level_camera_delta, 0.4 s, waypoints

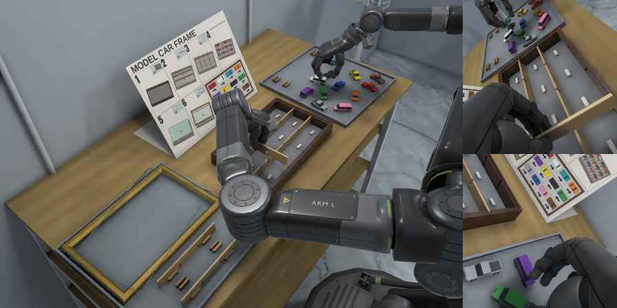R 309 776 1144, 0 100 0, -99 0 10, 27, tips 15 26 125, 24 68 125, 6 68 125, -10 40 66, -22 39 59. L 63 783 818, 1 100 -1, -57 0 -82, 1, tips 15 -38 125, 24 -54 126, 6 -55 125, -10 -41 62, -21 -40 56. Base. Camera 868, -1 71 71, 100 1 0

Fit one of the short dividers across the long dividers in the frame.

R500500499500500500499t500500500i500500501m500500500r500500499l500500499 L505505511501506500499t501495499i500503499m500503499r500500500l501500499 B500500500
